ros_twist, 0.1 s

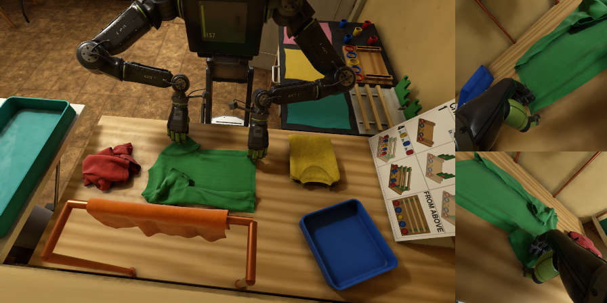R 368 -137 23, 0 0 -100, 100 -7 0, 32, tips 15 23 124, 21 70 126, 4 70 125, -13 71 121, -28 73 109. L 416 144 22, 0 0 -100, -100 0 0, 32, tips 15 -23 124, 21 -70 125, 4 -70 125, -12 -71 122, -28 -73 109. Base. Camera 900 92 812, -51 -5 -86, -10 100 0

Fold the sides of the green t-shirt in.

right_twist: {linear: {x: 0.002, y: -0.005, z: -0.006}, angular: {x: 0.00, y: 0.00, z: 0.00}}
right_gripper: {position: 0.032}
right_thumb: {thumb_x: 0.000, thumb_y: 0.000, thumb_z: 0.000}
right_index: {index_x: 0.000, index_y: 0.000, index_z: 0.000}
right_middle: {middle_x: 0.000, middle_y: 0.000, middle_z: 0.000}
right_ring: {ring_x: 0.000, ring_y: 0.000, ring_z: 0.000}
right_little: {little_x: 0.000, little_y: 0.000, little_z: 0.000}
left_twist: {linear: {x: 0.003, y: 0.005, z: -0.010}, angular: {x: 0.00, y: 0.00, z: 0.00}}
left_gripper: {position: 0.032}
left_thumb: {thumb_x: 0.000, thumb_y: 0.000, thumb_z: 0.000}
left_index: {index_x: 0.000, index_y: 0.000, index_z: 0.000}
left_middle: {middle_x: 0.000, middle_y: 0.000, middle_z: 0.000}
left_ring: {ring_x: 0.000, ring_y: 0.000, ring_z: 0.000}
left_little: {little_x: 0.000, little_y: 0.000, little_z: 0.000}
cmd_vel: {linear: {x: 0.000, y: 0.000}, angular: {z: 0.00}}
